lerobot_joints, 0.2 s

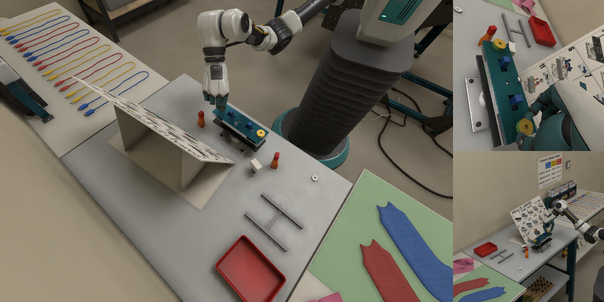R joints 57 32 73 48 -96 -33, 617 -415 113, -1 -1 -100, 86 52 -1, 9, tips 14 30 124, 15 64 125, 7 44 65, -10 41 57, -21 40 53. Torso joints 249. Base. Camera 1039 -203 630, -45 -20 -87, -44 90 2
{"j1.pos": 57.2, "j2.pos": 31.9, "j3.pos": 73.4, "j4.pos": 47.6, "j5.pos": -96.4, "j6.pos": -33.3, "grip.pos": 9, "thumb_x.pos": 14.4, "thumb_y.pos": 30.2, "thumb_z.pos": 123.7, "index_x.pos": 15.1, "index_y.pos": 64.0, "index_z.pos": 124.6, "middle_x.pos": 6.7, "middle_y.pos": 44.1, "middle_z.pos": 65.0, "ring_x.pos": -9.6, "ring_y.pos": 41.1, "ring_z.pos": 57.4, "little_x.pos": -21.2, "little_y.pos": 40.2, "little_z.pos": 52.6, "t1.pos": 248.8, "forward.pos": 0.0, "left.pos": 0.0, "turn_left.pos": 0.0}

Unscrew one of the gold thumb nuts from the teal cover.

{"j1.pos": 62.8, "j2.pos": 31.7, "j3.pos": 64.2, "j4.pos": 52.1, "j5.pos": -100.4, "j6.pos": -48.4, "grip.pos": 0, "thumb_x.pos": 14.4, "thumb_y.pos": 32.2, "thumb_z.pos": 123.8, "index_x.pos": 15.2, "index_y.pos": 63.1, "index_z.pos": 124.6, "middle_x.pos": 6.7, "middle_y.pos": 44.1, "middle_z.pos": 65.9, "ring_x.pos": -9.6, "ring_y.pos": 40.1, "ring_z.pos": 58.4, "little_x.pos": -21.2, "little_y.pos": 40.2, "little_z.pos": 53.6, "t1.pos": 248.8, "forward.pos": 0.0, "left.pos": 0.0, "turn_left.pos": 0.0}
